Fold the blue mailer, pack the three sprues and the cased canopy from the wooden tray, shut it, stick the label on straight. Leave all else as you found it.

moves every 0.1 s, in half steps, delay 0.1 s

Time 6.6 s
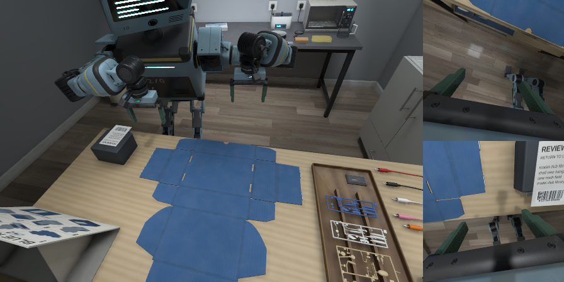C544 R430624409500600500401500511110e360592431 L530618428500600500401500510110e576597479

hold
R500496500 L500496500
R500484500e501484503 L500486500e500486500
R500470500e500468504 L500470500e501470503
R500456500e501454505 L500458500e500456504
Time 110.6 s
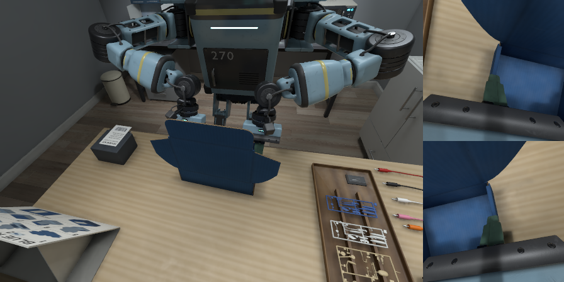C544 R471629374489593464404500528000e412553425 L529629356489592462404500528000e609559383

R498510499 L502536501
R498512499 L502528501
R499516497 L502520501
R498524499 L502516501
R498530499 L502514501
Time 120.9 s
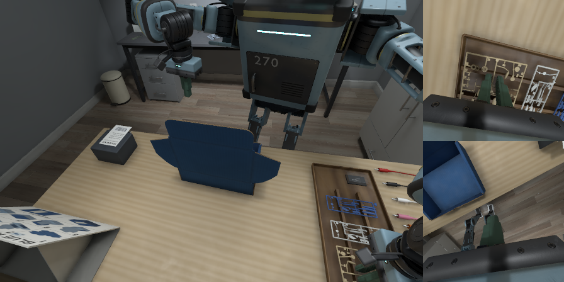C544 R474595407500600500412500548000e431541471 L579644281485599504523500597006e629571341

L500500500500500500497
L500500500500500500497
hold
hold
hold
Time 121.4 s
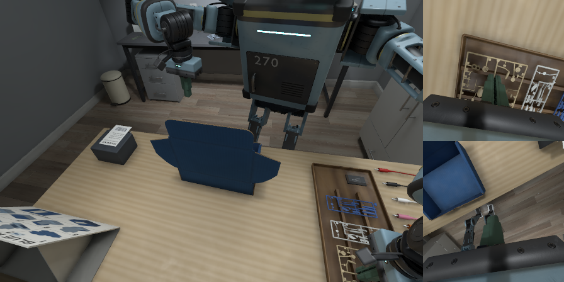C544 R474595407500600500412500548000e431541471 L579644281485599504523500597002e629571341

hold
L500472500e505478499
L500442500
L498414503
L499412513500496500500
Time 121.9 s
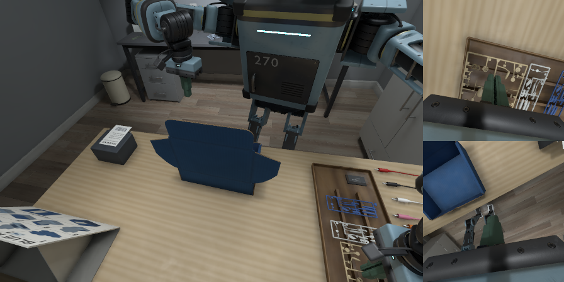C544 R474595407500600500412500548000e431540471 L579633282485599504523500597002e632565341

L489426540500486500500
L482454571500474500500e558464509
L477472596500466500500e562470514
L475482614502460501500e558476517
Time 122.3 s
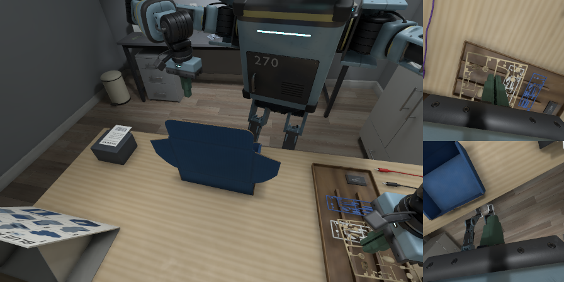C544 R474595407500600500412500548000e431541471 L575622295485599500506501600002e644557343

L477488622502456501500
L481496624503456499500
L474498623502456501500
L466498613502456501500
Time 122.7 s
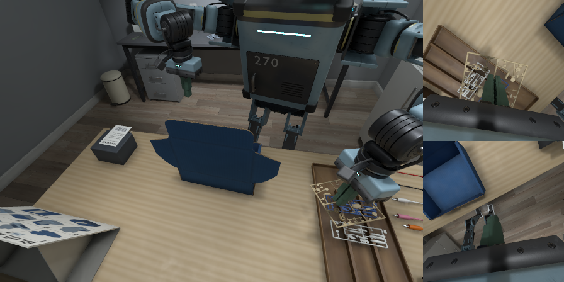C544 R474595407500600500412500548000e431541471 L570620322485599495473501596002e652554345

L451498604502456501500e469486490
L435500591503454499500e437484480
L424502575501456498500e413488477
L415504563500458500500e400494479
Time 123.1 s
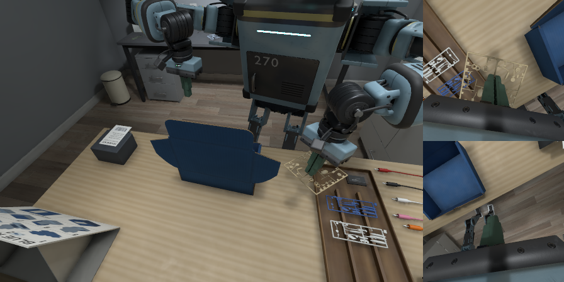C544 R474595407500600500412500548000e431541471 L558620342488599491443501582002e640551342

L410502548502460501500e396496486
L410504536502462501500e392502493
L407504530500464500500e392502500
L406508527500464500500e393506507
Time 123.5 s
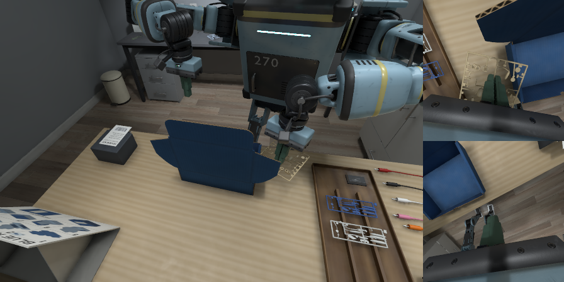C544 R474595407500600500412500548000e431541471 L538621351491599488422501563002e616551340

L406506527499464502500e397506515
L409504526499466502500e400506521
L409504526500466500500e402508527
L409504526502464501500e405510533
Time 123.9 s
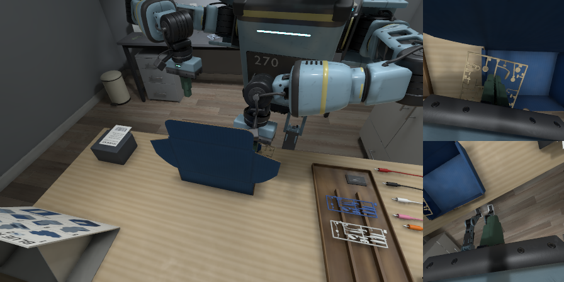C544 R474595407500600500412500548000e431541471 L518622356494599486408501540002e594553345

L434502520499474502500
L470498507
L496500500499498502500
hold
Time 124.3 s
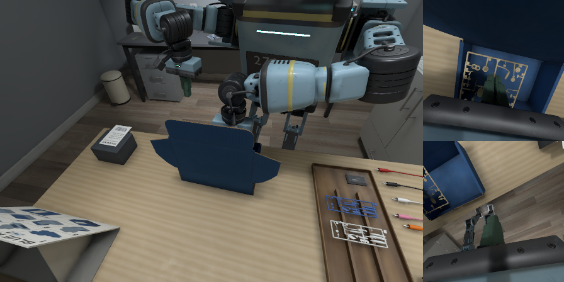C544 R474595407500600500412500548000e431541471 L509622359496599485404500528002e585554349

hold
L500520500
L501552498
L503576499
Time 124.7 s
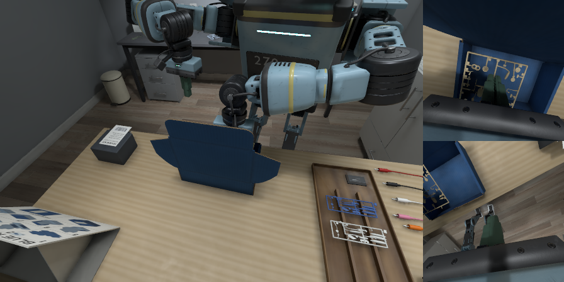C544 R474595407500600500412500548000e431541471 L509627359495599485404500529002e585557349

L503580499
L501572498e492536505
L501560498e494528506
L503548499e495524504
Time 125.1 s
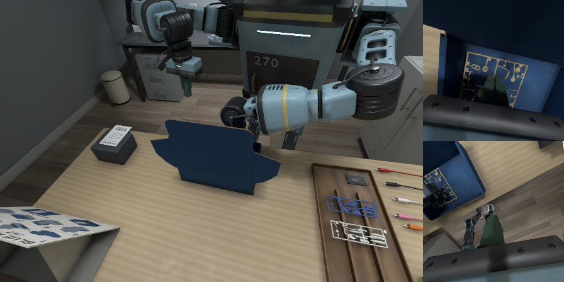C544 R474594407500600500412500548000e431541471 L509643358495599485404500529002e583565350

L502540501
L502528501
hold
hold
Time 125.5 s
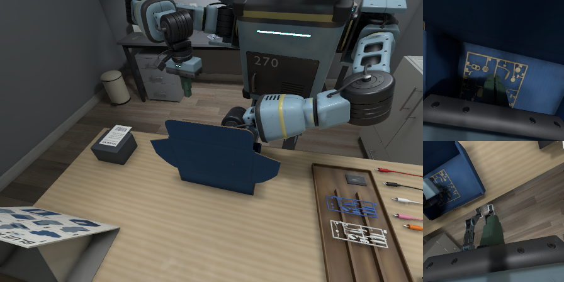C544 R474594407500600500412500548000e431541471 L510648359495599485404500529002e583568350

L500500500500500500511
hold
hold
hold
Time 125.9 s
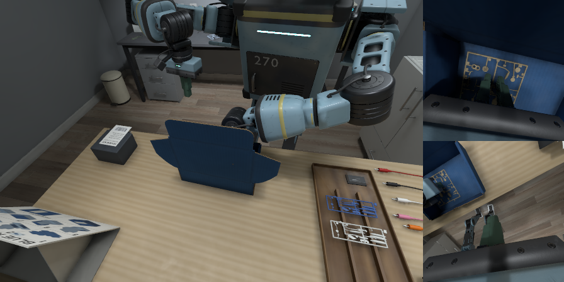C544 R474595407500600500412500548000e431541471 L510648359495599485404500529013e583568350

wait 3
L498480499
L498450499
L497420498
L495402497e505442496
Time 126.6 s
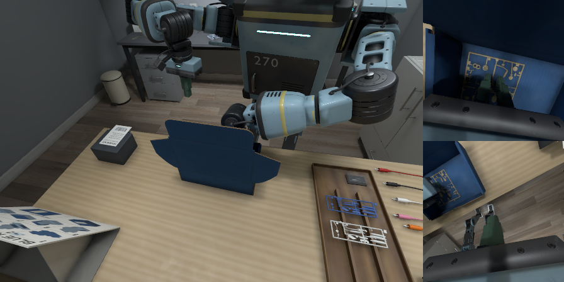C544 R474595407500600500412500548000e431541471 L510641358495599485404500529013e584563349

L516400493501506498500e526438488
L548412487501518498500e558446477
L585444477500530500500e594464466
L611472467500540500500e622478464
